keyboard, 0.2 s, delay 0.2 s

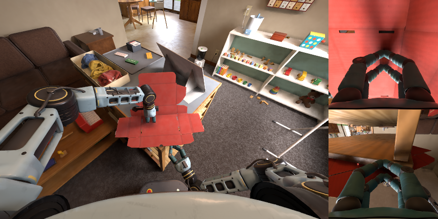R 45 612 206, -48 -9 87, -87 0 -48, 0, tips 19 -5 130, 19 4 131, -19 6 131, -19 -3 131. L -80 579 364, 0 100 0, -7 0 100, 0, tips 19 6 130, 19 -3 130, -19 -4 130, -19 6 130. Base. Head -3 53. Camera 1416, 0 79 61, 100 0 0

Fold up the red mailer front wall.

R> r14 w4 k4 l2 L> r3
